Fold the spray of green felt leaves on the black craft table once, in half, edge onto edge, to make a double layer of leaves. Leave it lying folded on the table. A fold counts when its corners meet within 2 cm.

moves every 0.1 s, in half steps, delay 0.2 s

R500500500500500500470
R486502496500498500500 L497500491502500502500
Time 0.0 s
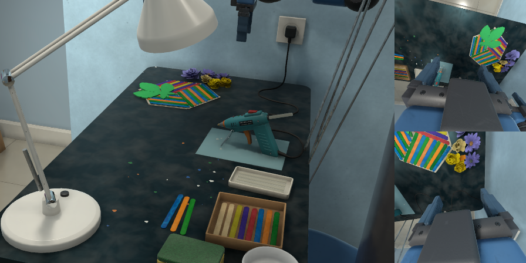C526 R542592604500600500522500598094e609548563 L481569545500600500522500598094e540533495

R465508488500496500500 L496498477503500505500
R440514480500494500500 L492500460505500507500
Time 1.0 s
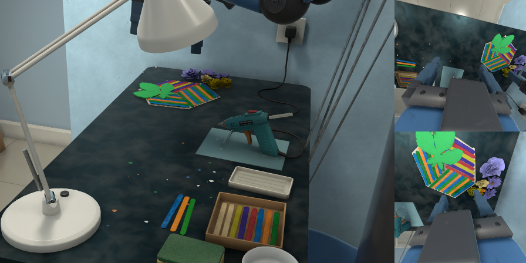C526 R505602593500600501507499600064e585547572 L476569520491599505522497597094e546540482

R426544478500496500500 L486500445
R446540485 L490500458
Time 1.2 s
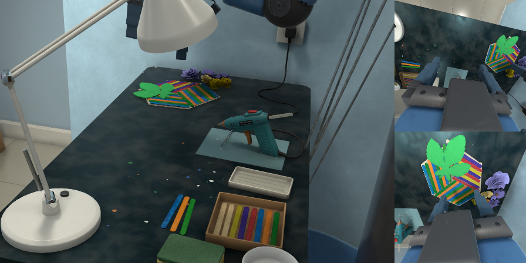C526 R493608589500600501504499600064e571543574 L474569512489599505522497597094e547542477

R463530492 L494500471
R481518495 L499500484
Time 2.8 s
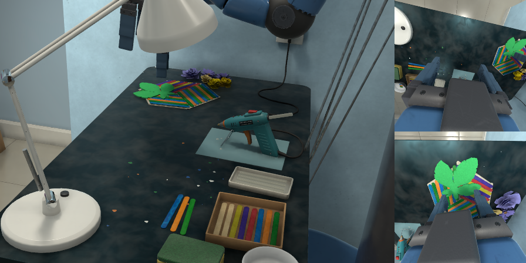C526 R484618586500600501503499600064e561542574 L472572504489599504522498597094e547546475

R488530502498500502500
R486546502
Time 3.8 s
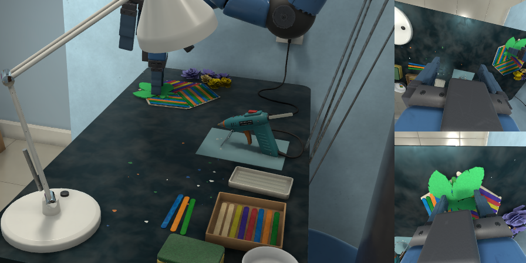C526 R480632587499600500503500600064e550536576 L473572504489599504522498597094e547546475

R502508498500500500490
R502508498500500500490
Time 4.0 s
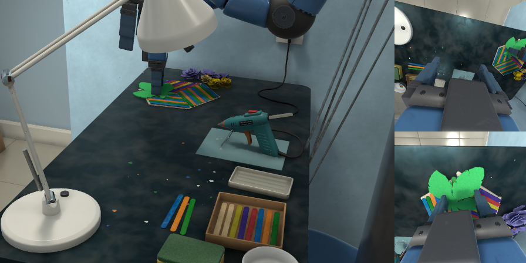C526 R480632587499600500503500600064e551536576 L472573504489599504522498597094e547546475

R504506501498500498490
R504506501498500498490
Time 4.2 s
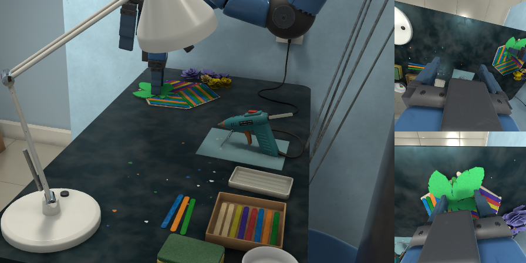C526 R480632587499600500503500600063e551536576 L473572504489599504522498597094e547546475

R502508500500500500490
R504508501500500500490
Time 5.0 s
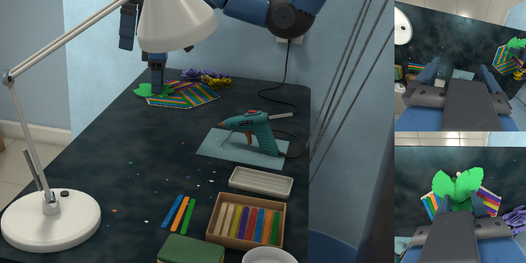C526 R480632587499600500503500600045e550536576 L472573504489599504522498597094e547546475

hold
R504508499500500498500
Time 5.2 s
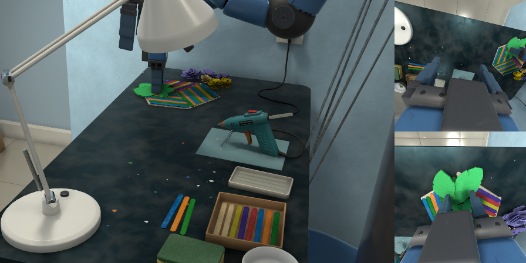C526 R480632587499600499503501600045e550536576 L472572504489599504522498597094e547546475

hold
hold
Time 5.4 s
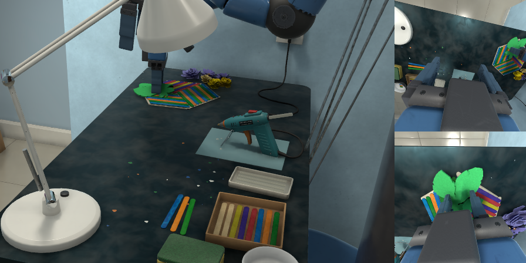C526 R480632587499600500503500600036e550536576 L473572504489599504522498597094e547546475

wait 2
R504500501500500500490
R504494501500500500490
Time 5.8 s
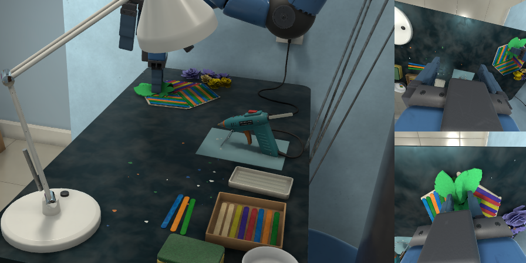C526 R480632587499600500503500600036e550535576 L473572504489599504522498598094e547546475

R502494500500500500496
hold
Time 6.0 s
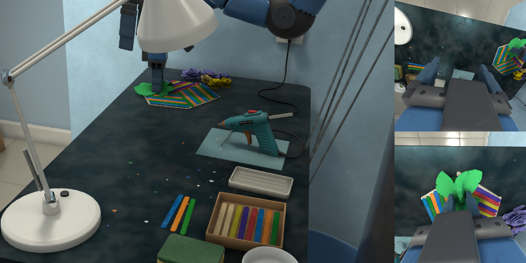C526 R480631587499600500503500600026e551536576 L472573504489599504522498598094e547546475

hold
R500494498500500500490
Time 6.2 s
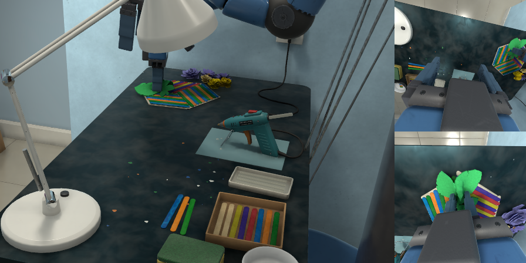C526 R481631587499600500503500600022e552537576 L472573504489599504522498597094e547546475

R500488500500500500490
R500492500500500500494
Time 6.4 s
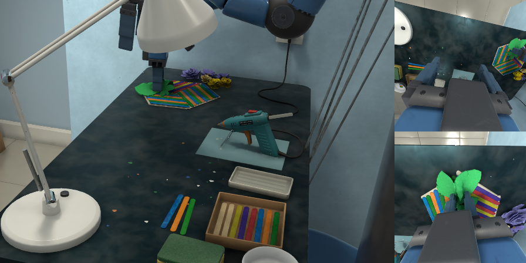C526 R481631587499600500503500600022e552537576 L472573504489599504522498597094e547546475

R502498500498500500494
hold
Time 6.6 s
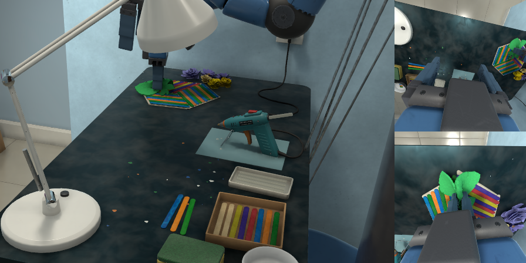C526 R481629587499600500503500600012e553537575 L472573504489599504522498597094e547546475

hold
hold
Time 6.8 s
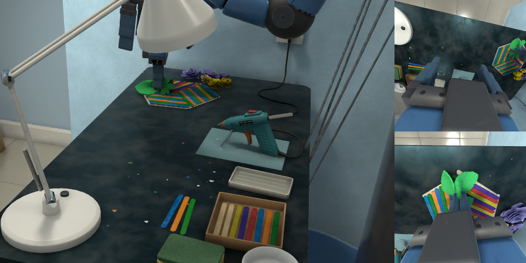C526 R481629587499600499503501600006e553537576 L472573504489599504522498597094e547546475

R501474496
R502450488496502499500
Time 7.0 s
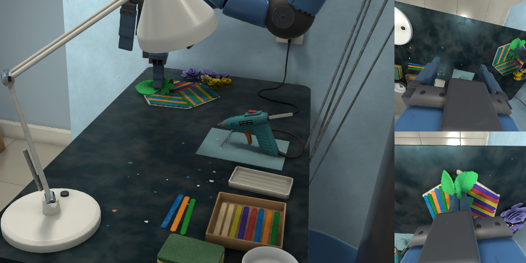C526 R481629587499600499503501600006e553537576 L472573504489599504522498597094e547546475

R508452461484506501500
R515466433471508504500
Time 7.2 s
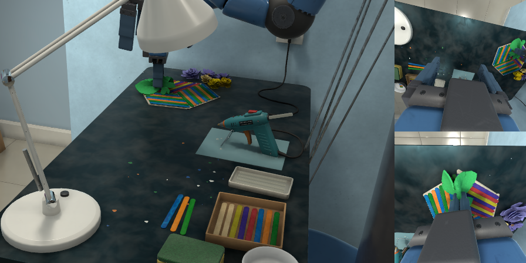C526 R481625586499600499503501600006e556539575 L472573504489599504522498597094e547546475

R516478422467510505500
R516488422465510505500
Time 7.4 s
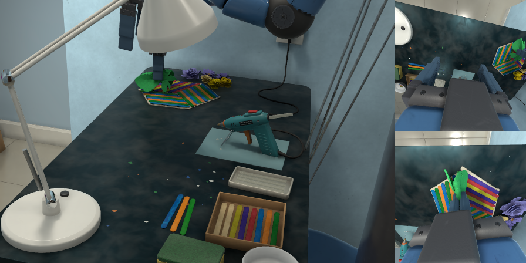C526 R482620581498600491506509599006e560542574 L472573504489599504522498597094e547546475

R514496421465510505500
R514498421465510505490
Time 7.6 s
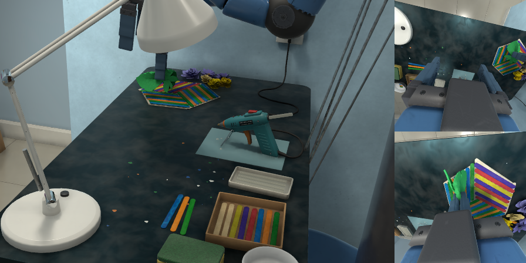C526 R483619574497598481508519598006e562543574 L472573504489599504522498597094e547546475

R514498423465508505500
R513500427465508505500
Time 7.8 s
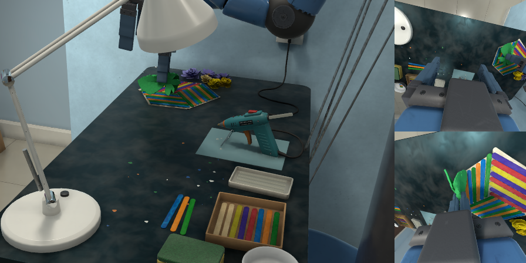C526 R485618565494595469512532594006e566544573 L472573504489599504522498597094e547546475

R511506431465508507500
R508512438465508507500
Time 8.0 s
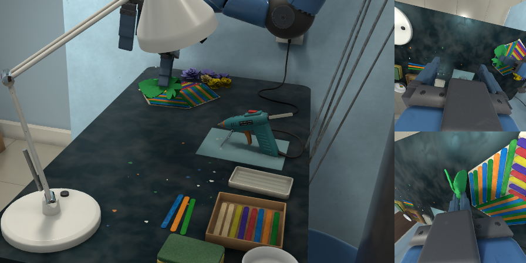C526 R487618555491588454514547587005e570546572 L472573504489599504522498597094e547546475

R505522456467504505500
R500530474473502506500
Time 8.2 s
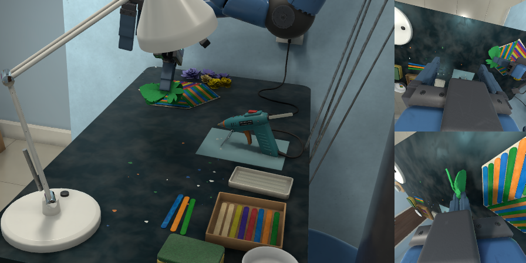C526 R488619549488583446516555582005e571547572 L472573504489599504522498597094e547546475

R499534492485502504500
R501534504500500500500
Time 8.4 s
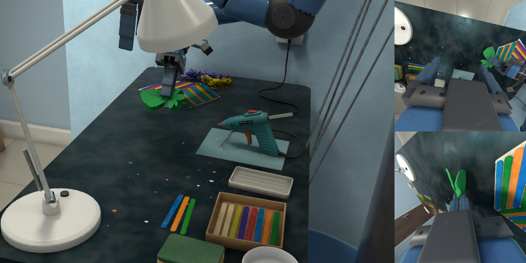C526 R489622543486574434516568572005e569546572 L472572504489599504522498597094e547546475

R502528511512500498500
R502522511523500496500
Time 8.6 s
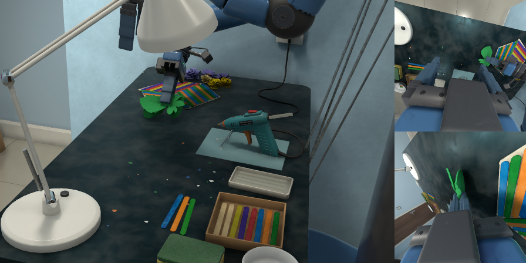C526 R489626543485571431516570569005e566545573 L472573504489599504522498597094e547546475

R503518509530500493500
R503512507532500493500
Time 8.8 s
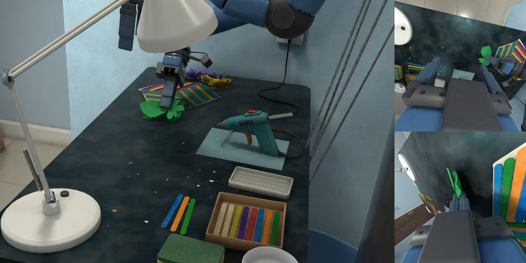C526 R489628544485574434516568572005e566545573 L472573504489599504522498597094e547546475

R501508504532500493500
R502506502530500493500
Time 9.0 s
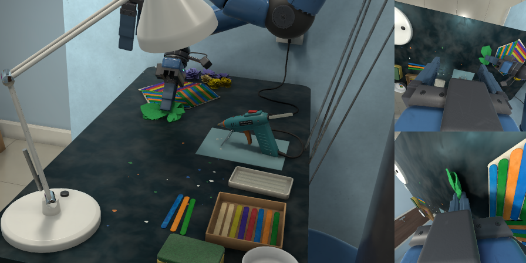C526 R489630545487581443517559579005e567545571 L472573504489599504522498597094e547546475

R500502502527500494500
R500502500523500496500
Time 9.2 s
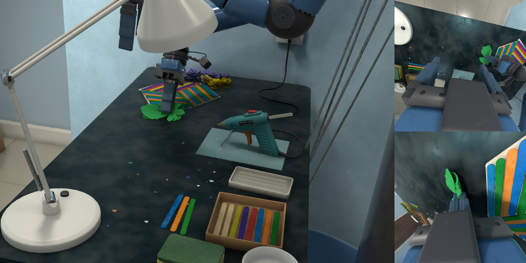C526 R489631545489588453519548585005e568545569 L472573504489599504522498598094e547546475

R500502500513500496500
R500500500
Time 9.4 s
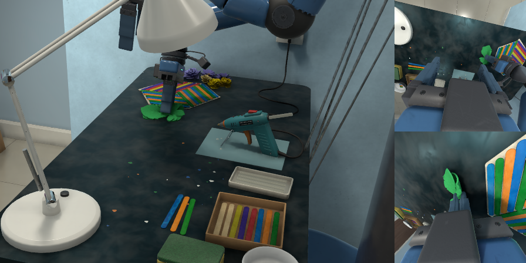C526 R489631545491592462520539590005e568545568 L472573504489599504522498598094e547546475

hold
hold
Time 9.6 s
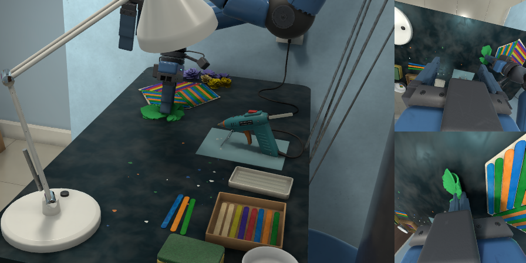C526 R489631545492594467520533592005e567545567 L472573504489599504522498597094e547546475

R502498500496500501533
R502496502489500502500
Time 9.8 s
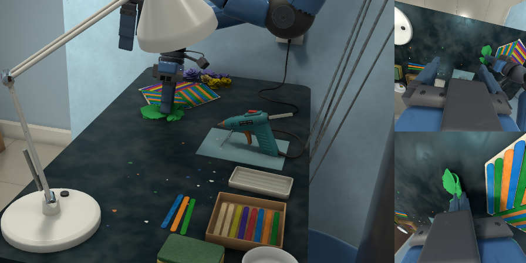C526 R489631545493594467520533592005e567545567 L472573504489599504522498597094e547546475

R501494504489500502500
R501490504491500503500
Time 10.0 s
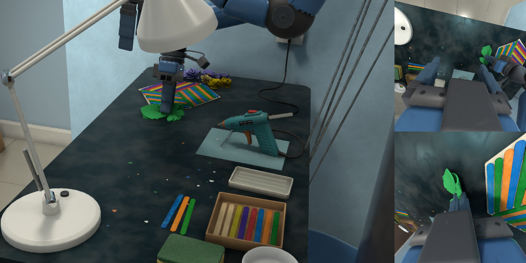C526 R489631545492593465520536591005e568545567 L472573504489599504522498597094e547546475

R501484506498500500500
R503478509509500497500
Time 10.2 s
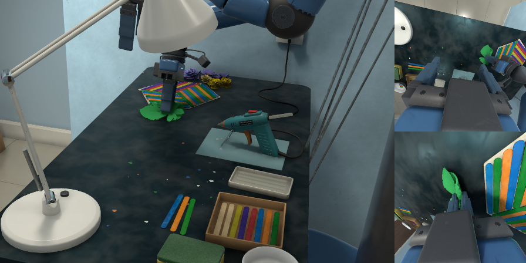C526 R489630546491591461520540589025e569546568 L472573504489599504522498597094e547546475

R502470511519500497500
R504464513527500494500
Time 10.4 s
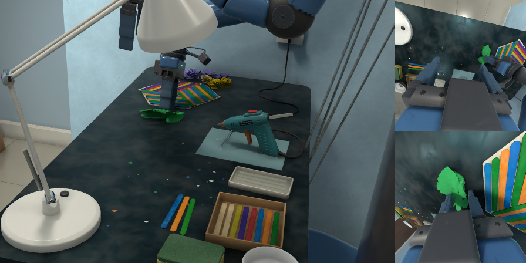C526 R490628547492592462520539590038e569546568 L472573504489599504522498597094e547546475

R504464513532500491500
R506468511534500491500
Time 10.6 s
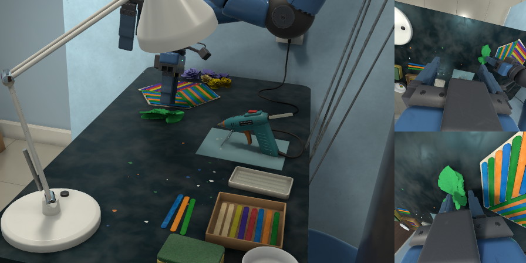C526 R490625548493595470520531593038e571547568 L472573504489599504522498597094e547546475

R513474508533500493500
R522482503530500493500
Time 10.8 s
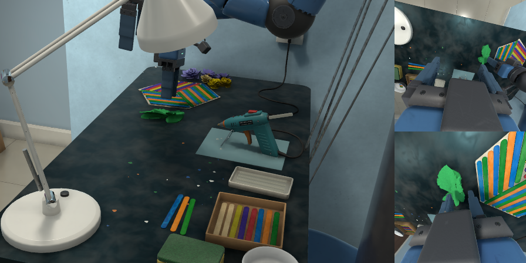C526 R491620550496599485521515597038e571547565 L472573504489599504522498598094e547546475

R516490501517500495500
hold
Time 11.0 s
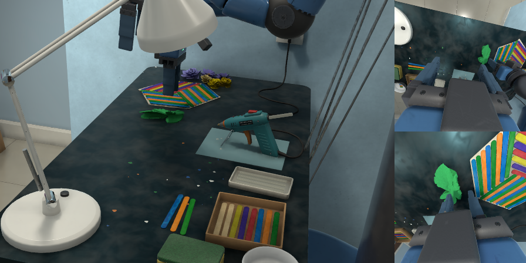C526 R492618550498600495522506597038e571547564 L472573504489599504522498597094e547546475

hold
R500500500500500500500
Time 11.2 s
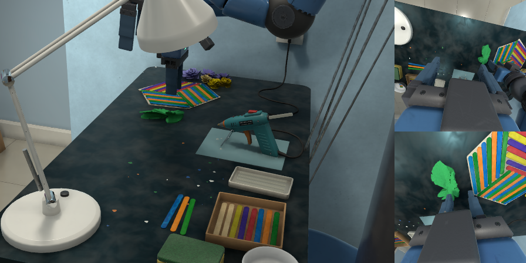C526 R494618550500600500522501598038e572547563 L472573504489599504522498597094e547546475

R498502498500500500462
R491508493
R485516490500498500500
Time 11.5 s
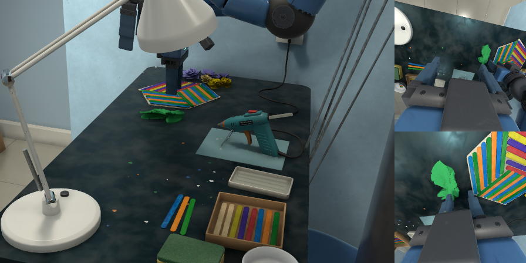C526 R493618550500600500522500598038e572547563 L472573504489599504522498597094e547546475

R483528489500496500500
R481534489
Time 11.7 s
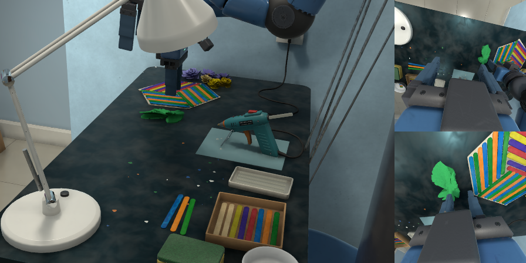C526 R492619549500600500522500598023e569546562 L472573504489599504522498598094e547546475

R489536492
R496538497
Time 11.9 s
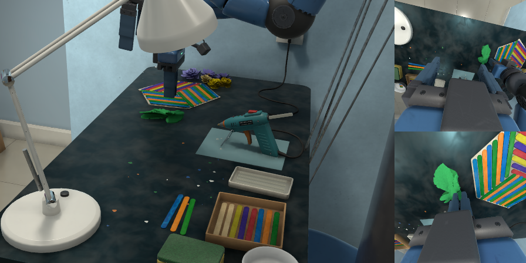C526 R490623548500600500520500598000e566544561 L472573504489599504522498598094e547546475

R500538500
R500534500
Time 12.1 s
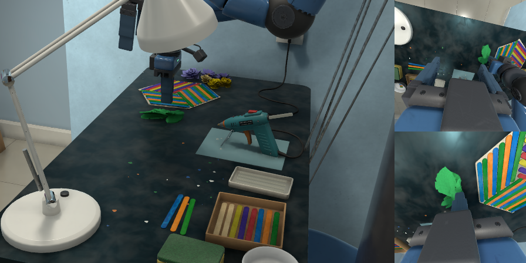C526 R489626548500600500520500598000e565544561 L472573504489599504522498598094e547546475

R500526500
R500512500
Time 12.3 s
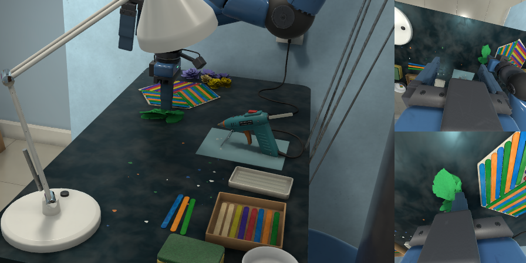C526 R489630548500600500520500598000e563543561 L472573504489599504522498597094e547546475

R504494501
R500478502
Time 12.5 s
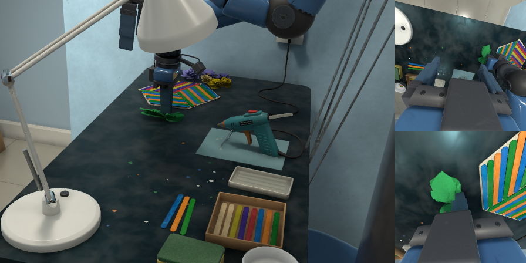C526 R489632547499600500520501598000e561542561 L472572504489599504522498597094e547546475

R475478506
R454490511 L500498500
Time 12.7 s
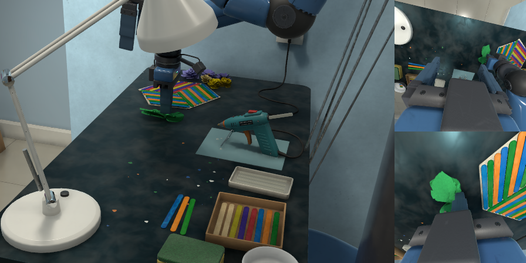C526 R489631547500600500520500598000e563543561 L472573504489599504522498597094e547546475

R465508507
R489524502
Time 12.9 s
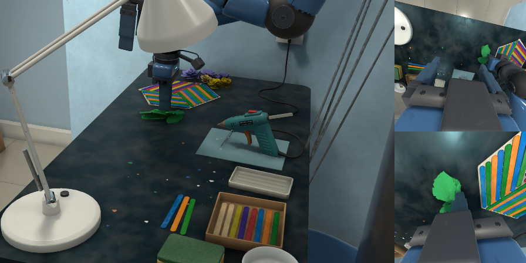C526 R485629548500600499520501598000e557540561 L472573504489599504522498598094e547546475

R500524500
R500512500
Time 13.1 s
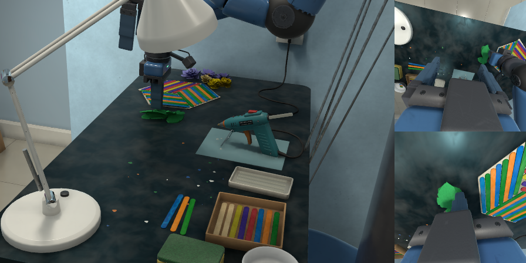C526 R482631549500600499520501598000e553537560 L472573504489599504522498598094e547546475

R504494501
R508478499
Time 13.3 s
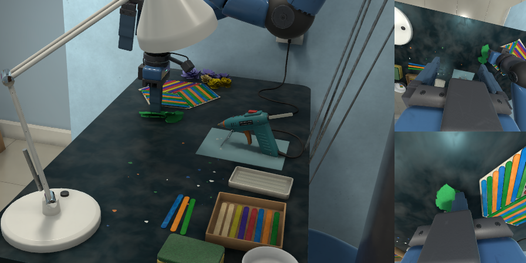C526 R482632549500600500520501598000e552537560 L472572504489599504522498597094e547546475

R527480494
R551490488
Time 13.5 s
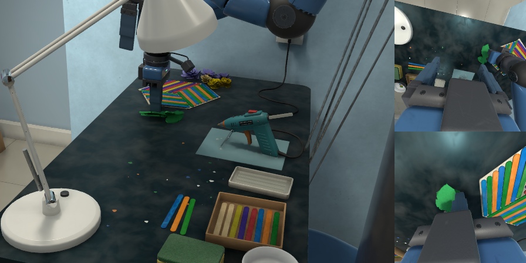C526 R482631549500600500520501598000e555539560 L473572504489599504522498597094e547546475

R563496486
R561498487
